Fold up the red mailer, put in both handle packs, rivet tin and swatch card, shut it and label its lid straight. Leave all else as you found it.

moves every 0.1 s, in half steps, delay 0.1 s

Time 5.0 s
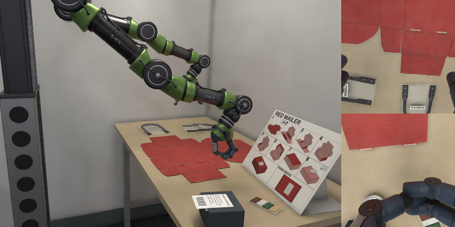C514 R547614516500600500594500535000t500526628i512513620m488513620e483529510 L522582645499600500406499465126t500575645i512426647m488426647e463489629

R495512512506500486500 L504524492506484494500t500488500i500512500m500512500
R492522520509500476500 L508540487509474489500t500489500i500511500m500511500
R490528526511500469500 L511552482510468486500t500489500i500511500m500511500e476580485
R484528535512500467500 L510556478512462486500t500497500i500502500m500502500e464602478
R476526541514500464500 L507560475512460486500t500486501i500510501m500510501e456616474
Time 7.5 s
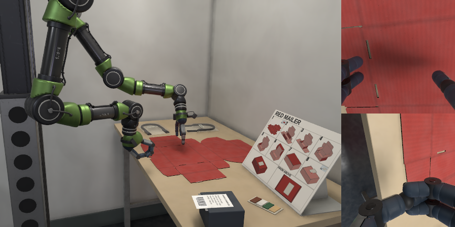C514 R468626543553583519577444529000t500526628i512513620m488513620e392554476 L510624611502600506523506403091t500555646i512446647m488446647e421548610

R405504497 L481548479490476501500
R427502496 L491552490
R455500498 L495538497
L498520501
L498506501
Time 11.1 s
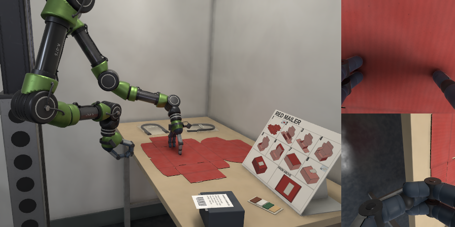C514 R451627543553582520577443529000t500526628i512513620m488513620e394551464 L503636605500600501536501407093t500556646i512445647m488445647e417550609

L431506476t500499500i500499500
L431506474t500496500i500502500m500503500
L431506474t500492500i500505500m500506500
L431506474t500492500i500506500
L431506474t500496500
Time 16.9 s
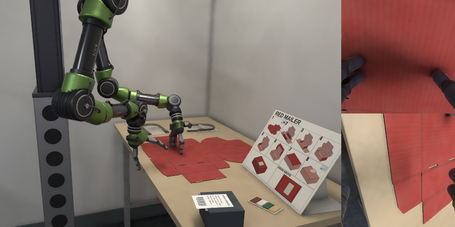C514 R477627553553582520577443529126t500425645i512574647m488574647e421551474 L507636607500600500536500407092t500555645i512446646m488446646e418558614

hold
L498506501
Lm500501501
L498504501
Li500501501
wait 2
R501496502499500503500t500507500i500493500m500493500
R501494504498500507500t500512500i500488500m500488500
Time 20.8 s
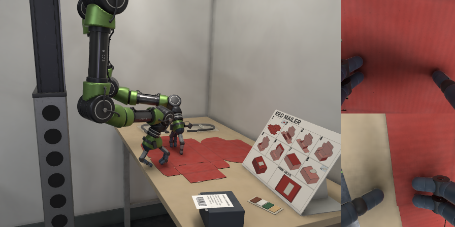C514 R483639557517598506592482535033t500474630i512524631m488524630e431559500 L507636607499600501536501407092t500555645i512446647m488446647e418558614

Lm500499500
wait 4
R496500499
hold
hold
R498498501
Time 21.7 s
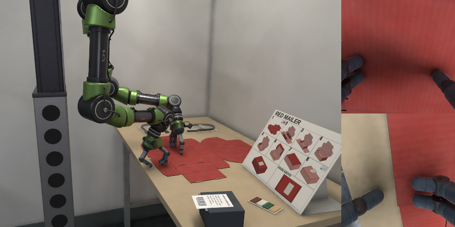C514 R482639557516599506592483535033t500474630i512524631m488524630e431559500 L507636607499600501536501407092t500555645i512446647m488446647e418559614

hold
hold
R500500500 Lm500498500
Lt500501501
R500502500
hold
R498502501 Lt500501500
R498502501
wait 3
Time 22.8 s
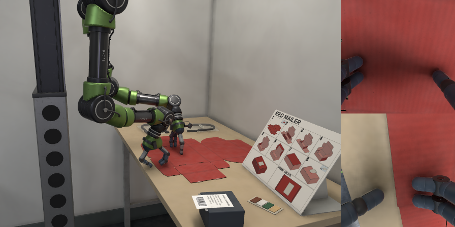C514 R482639557516599506592483535032t500475629i512524631m488524630e431559500 L507636607500600500536500407093t500555646i512446647m488446647e418558614

R503502501 Lt500500499i500501500
hold
R505500503
R505500503
R507500502
R507500502
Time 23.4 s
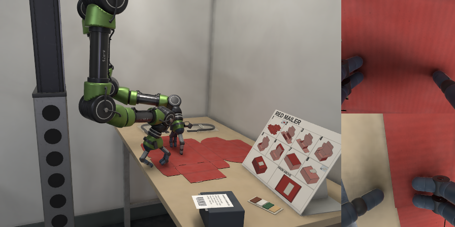C514 R483639558516599506592483535033t500475629i512524631m488524630e432559501 L507636607499600501536501407092t500555645i512446646m488446647e418558614

R507500502t500499501
R505500503
R505500503
R505500503
R505500503
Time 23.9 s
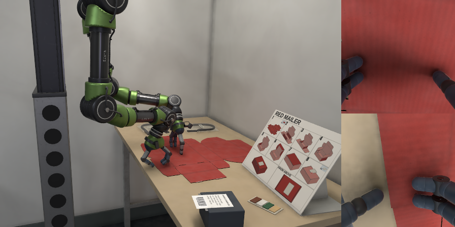C514 R485639558516599506592483535033t500474630i512524631m488524630e433559502 L507636607499600501536501407092t500555645i512446646m488446647e418558614

hold
hold
L496504501
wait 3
R503500501
R505500503 Li500500501
R506500504t500501500
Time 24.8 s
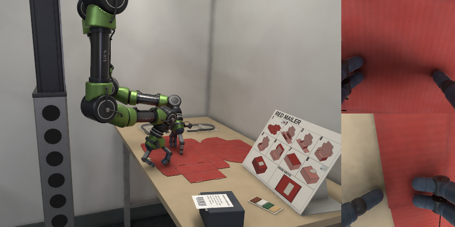C514 R486639558516599506592483535033t500474630i512524631m488524630e433560503 L507636607500600501536501407092t500555645i512446646m488446647e418559614

R505500503
R505500503
R505500503
R505500503 Lm500501500
R505502503
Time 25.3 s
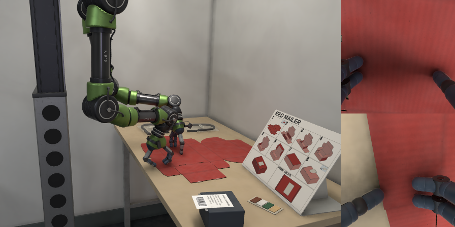C514 R487639559516599506592483535032t500475630i512524631m488524630e434560504 L507636607500600501536501407093t500555645i512446647m488445647e418559614

hold
R503500501
hold
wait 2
R500496500
R501492502 Li500500499
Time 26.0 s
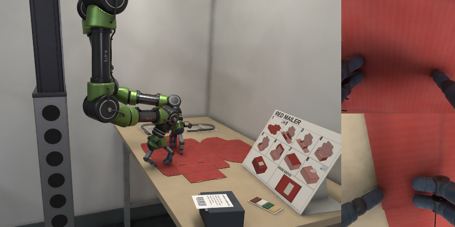C514 R487639559516599506592483535033t500474630i512524631m488524630e435560504 L507636607500600501536501407093t500555645i512446647m488445647e418559614

R501490502
R501488502t500500499
R500486500
R500486500 Lt500500501i500500501
R500486500 L497504499
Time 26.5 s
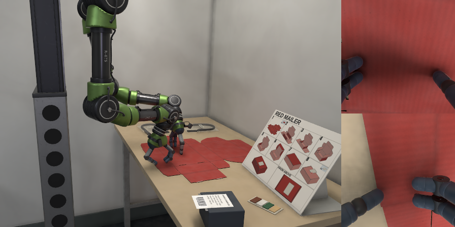C514 R488637559516599506592483535033t500474629i512524631m488524630e435560504 L507636607500600501536501407093t500556645i512446646m488445646e418559614

R500488500
R500488500
R502488499 Lm500501500
hold
R500494500 Lm500502500
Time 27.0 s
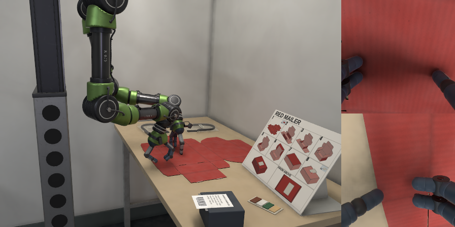C514 R488634559516599506592483535033t500474629i512524631m488524630e434560504 L507636607500600500536500407092t500555646i512446647m488445646e418559614

hold
hold
Lt500500499
L498504501m500501501
hold
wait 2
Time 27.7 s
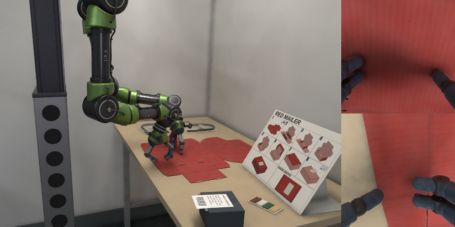C514 R488634559516599506592483535033t500474629i512524631m488524630e434560504 L507636607500600501536501407092t500555645i512446647m488446647e418559614

L496508501
L496512501
hold
L496514501
Lt500500501
Li500501500
L496516501t500501501
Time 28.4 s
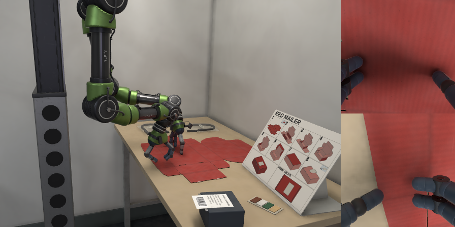C514 R488634559516598506592483535033t500474629i512524631m488524630e434560504 L507636607500600501536501407092t500555645i512446647m488446647e418558614

hold
hold
R501494504t500496500i500505500m500505500
R502490506499500498500t500487507i500513507m500513507 Lm500500501
R502482512501500497500t500482516i500520516m500520516
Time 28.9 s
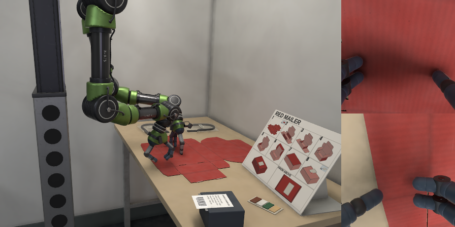C514 R488633560516598506592483535042t500470630i512529632m488529632e434560504 L507636607500600501536501407092t500555646i512446646m488446647e418558614

R501478516501500497500t500478514i500524514m500524514
R502474518501500497500t500475509i500522508m500522508
R503474522501500497500t500472503i500524502m500524502 L496514499
R503478522501500496500t500480502i500518502m500519502
R502482527t500489501i500512501m500512501
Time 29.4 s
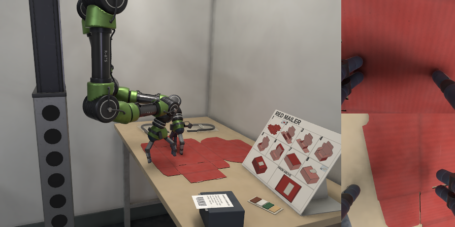C514 R489628563519598507592480535117t500432646i512566647m488566647e435560504 L507636607500600501536501407092t500555646i512446646m488446647e418558614

R501488529501500497500t500493500i500508500m500508500
R502492531501500497500i500505499 L496516501
R500496532t500497499
R502498531
R502498533 Lt500502499
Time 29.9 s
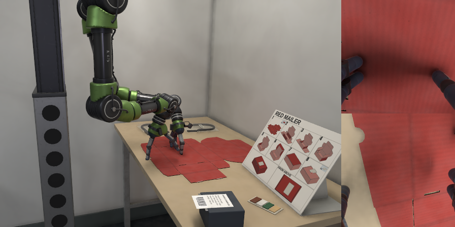C514 R489627569521598507591478535126t500425646i512574647m488574647e438560507 L507636607500600501536501407092t500555646i512446646m488446647e418558614

R502500533
R500500527
R500500521 Lt500502500
Lm500499500
hold
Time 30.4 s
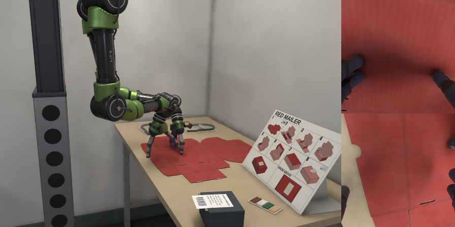C514 R489627575520598507591478535126t500425645i512574647m488574647e441560510 L507636607499600501536501407092t500555645i512446646m488446647e418558614

R499500503
Lt500502501i500501501
hold
hold
Lm500499501
hold
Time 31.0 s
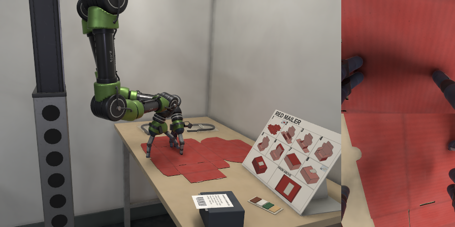C514 R489627575520598507591478535126t500425645i512574647m488574647e441560510 L507636607500600501536501407092t500555646i512446647m488446647e418558614

hold
hold
R502500499
Lt500502499
R502502499
Lm500498500
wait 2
R500508500
R500518500
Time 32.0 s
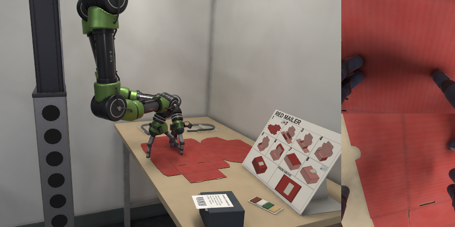C514 R489627575520598507591478535126t500425645i512574647m488574647e441560510 L507636607500600501536501407092t500555645i512446647m488446647e418558614

R502526499
R502528499
R500520500
hold
hold
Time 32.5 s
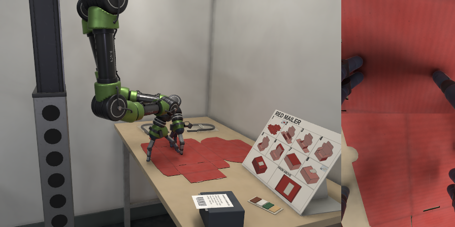C514 R489632575520598507591478535126t500425645i512574647m488574647e441560510 L507636607500600501536501407092t500555645i512446647m488446647e418558614

Lt500502501
hold
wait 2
R500502500
hold
R500504500 Li500502500
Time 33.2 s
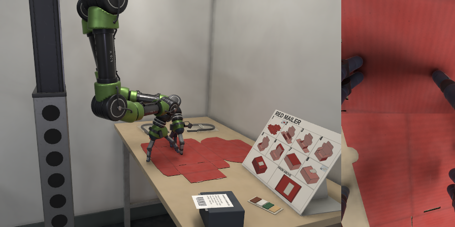C514 R489632575520598507591478535126t500425645i512574647m488574647e441560510 L507636607500600500536500407092t500555646i512446647m488446647e418558614

hold
R503504501 Lt500502499
hold
Lm500497501
R500500500 Lt500502500
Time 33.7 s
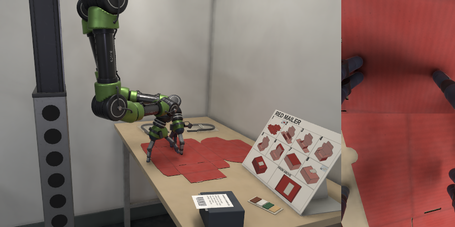C514 R490632575520598507591478535126t500425645i512574647m488574647e441560511 L507636607500600501536501407092t500556645i512446646m488446646e418558614

hold
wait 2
R503502501 Li500501501
hold
R505502503
R505502503
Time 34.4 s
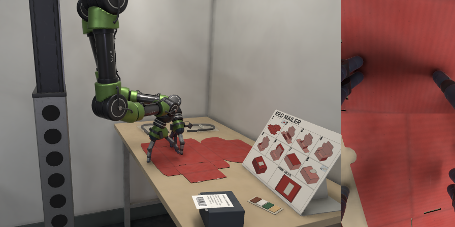C514 R490633575520598507591478535126t500425645i512574647m488574647e441560511 L507636607500600501536501407092t500555645i512446647m488446647e418558614

R508504504
hold
R507502502
R505502503t500501501
R507502502
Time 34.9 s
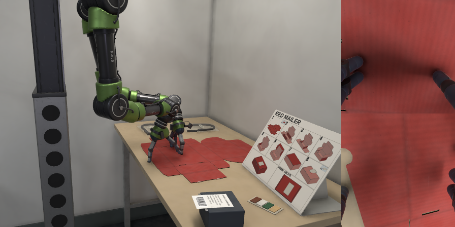C514 R491633575520598507591479535126t500424645i512574647m488574647e442560512 L507636607500600501536501407092t500555645i512446647m488446647e418558614

Rt500502501 Lm500497500
Rt500503501
hold
Rt500503501 Li500501500
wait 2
R503500501
R505500503
Rt500502501
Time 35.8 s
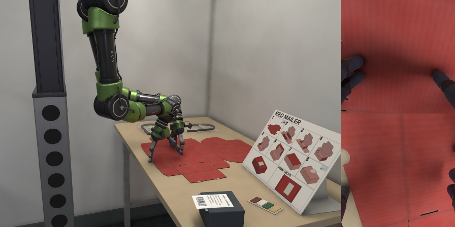C514 R492633576520598507591479535126t500425645i512574647m488574647e443560513 L507636607500600501536501407092t500556645i512446646m488446647e418558614

R505502503
R505502503
Lt500501500
R505500503
R505500503
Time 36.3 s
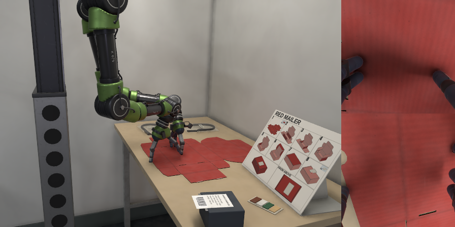C514 R492633576520598507591479535126t500424645i512574647m488574647e443560513 L507636607500600501536501407092t500555645i512446646m488446647e418558614

Rt500503501
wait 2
Rt500504502
Rt500505502
Lt500501501
hold
Rt500505502
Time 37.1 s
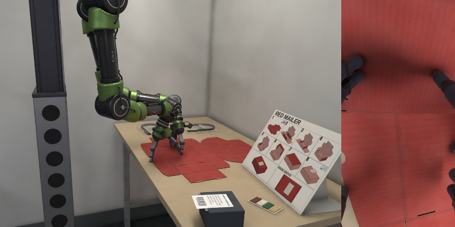C514 R493633576520598507591479535126t500424645i512574647m488574647e444560513 L507636607500600501536501407092t500555646i512446646m488446647e418558614

R503502501
Rt500505502
R503500501503500497500 Lt500501500
R503496501503500491500
R500492500506500486500t500506503 Lt500501499
R498490501507500481500
R496488499508500480500
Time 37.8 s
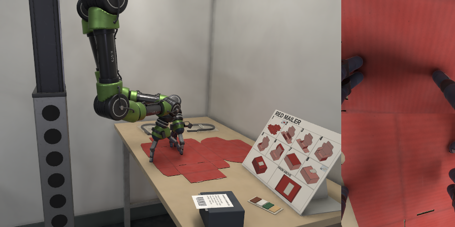C514 R493632576523597508591476534126t500424645i512574647m488574647e442560512 L507636607500600500536500407092t500555646i512446646m488446646e418558614

R496488499508500479500t500507503 Li500501501
R495488497508500479500 Lm500498500
R496488499508500479500t500507502
R496488499510500478500
R496488499510500478500
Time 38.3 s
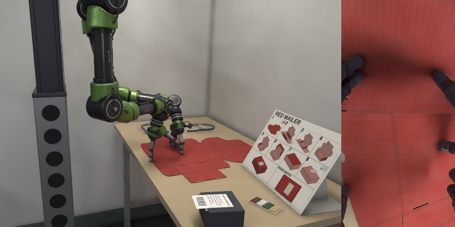C514 R492629575537592513586461533126t500425646i512574647m488574647e436560504 L507636607500600501536501407093t500555645i512446647m488446646e418558614

R493488498508500479500
R493488498508500479500
R491490497508500479500t500502501
R491490497508500480500t500500501
R489488497508500480500t500498500 Lt500501501
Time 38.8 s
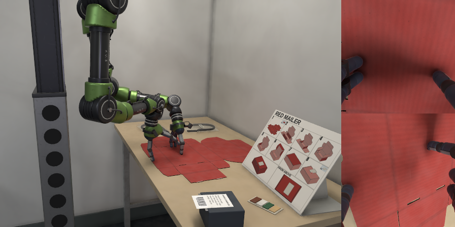C514 R491627575550585518579447530126t500430647i512574647m488574647e433559497 L507636607500600501536501407093t500555645i512446647m488446646e418558614

R491488497508500480500t500497499
R491488497508500480500t500497498
R491488497507500481500t500497498 Lm500498501
R491486497507500481500t500497499
R493484498505500484500
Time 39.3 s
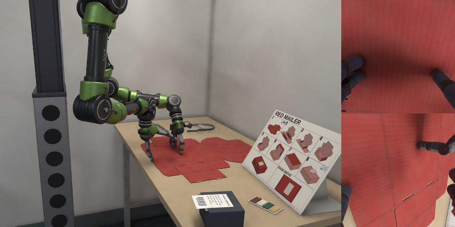C514 R489624575560577522572436527126t500427646i512574647m488574647e431558491 L507636607500600501536500407092t500555646i512446647m488446647e418558614

R497482499505500488500
R498480501503500491500 L496516501
R500484500
R498490501 Lt500501499
R500496500501500497500 Lm500499500
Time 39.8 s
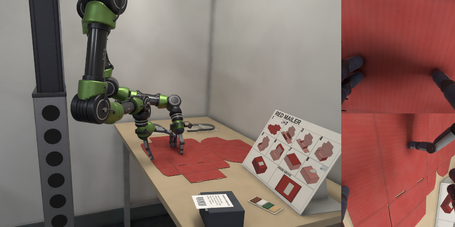C514 R488620574567571524566429525126t500425646i512574647m488574647e431557486 L507636607500600501536501407092t500555646i512446647m488445647e418558614

hold
hold
Li500501500
Lm500499500
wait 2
R499500498494494502500t500509500i500491500m500492500
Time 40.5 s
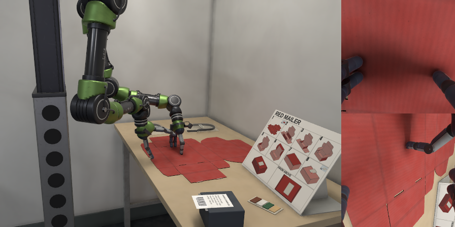C514 R488620574567570525565428525126t500425646i512574647m488574647e431557486 L507636607500600501536501407093t500555645i512446646m488445646e418558614

R498500494489486504500t500512500i500488500m500488500 Lt500501501
R497500490479476507500i500489500m500489500
R496500487473470509500t500510499i500489499m500490499
R496498487470468510500t500510500i500489500m500490500 L496516501
R496498487468466510500t500511500i500489500m500489500 Lm500500501
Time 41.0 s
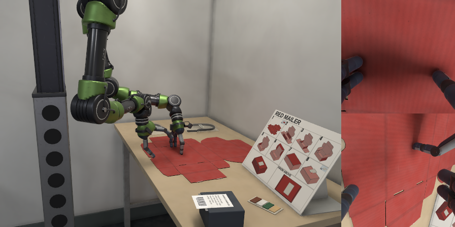C514 R487620572561575525563435541102t500439646i512558647m488558647e431557487 L507636607500600501536501407093t500555646i512446646m488445646e418558614

R494500487468466510500t500511500i500488500m500489500
R494500487468466510500t500511499i500488496m500489498
R494500489468466510500t500511495i500488492m500489494
R495500491468464510500t500512490i500487485m500488488
R493502492470462510500t500513485i500488488m500488486
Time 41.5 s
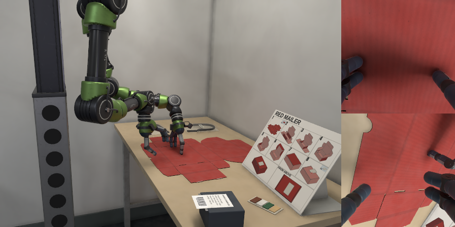C514 R486620569548585520552454571062t500459641i512537639m488538641e433558493 L507636607500600501536501407093t500555646i512446646m488445646e418558614

R492502494473460507500t500511488i500490492m500489489
R491502492475460506500t500510493i500497497m500490495
R491502492478458505500t500503498i500497499m500497499 Li500501501
R491504492478456505500t500505500i500496500m500496500
R489508493480456504500t500504498i500496499m500498499
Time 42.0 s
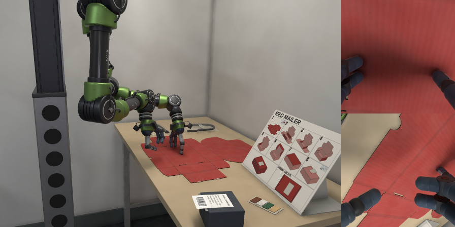C514 R484620568539590518532468589039t500471630i512528631m488527631e434559495 L507636607500600501536501407093t500555646i512446647m488445647e418558614

R490508495478456503500t500503500i500497500m500498500
R490510495480456502500t500504498i500497499m500496499
R490510495480456502500t500500501i500499500m500499500 Lm500501500
R490510495480456504500 Lt500501499
R492510494478456505500
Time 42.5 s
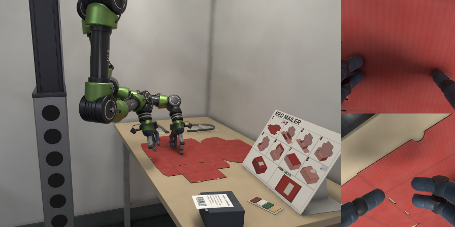C514 R481622567532593516502483598031t500475629i512524630m488523630e435559495 L507636607500600501536501407093t500555646i512446647m488446647e418558614

R494510496478456505500i500501500m500501500
R495512497480456504500 Lt500501500
R496510499480456504500
R498510501482456502500 Li500502501
R501508502484454501500 Lt500501501
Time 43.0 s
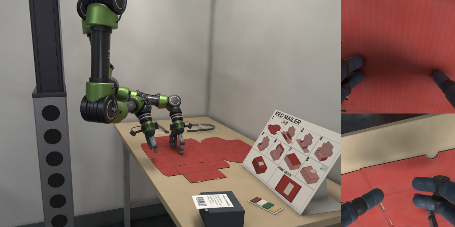C514 R480625566524597510469498595033t500474630i512525630m488524630e436559496 L507636607500600501536501407093t500556645i512446647m488446646e418558614

R501510502485454500500
R501510502487452500500
R499510503489452499500
R499508504489452499500
R499508504489452499500
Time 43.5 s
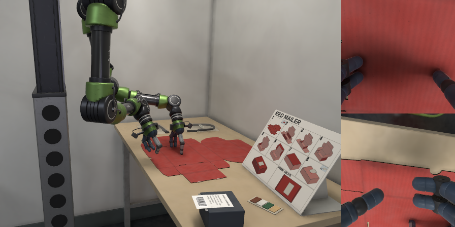C514 R480626566521597509441505581033t500474630i512525630m488524630e436559494 L507636607500600501536501407093t500556646i512446647m488446646e418558614

R499508504489454499500 Lm500501501
R497510505489454499500
R498510507489452499500
R498510507489452499500
R498510507489452499500
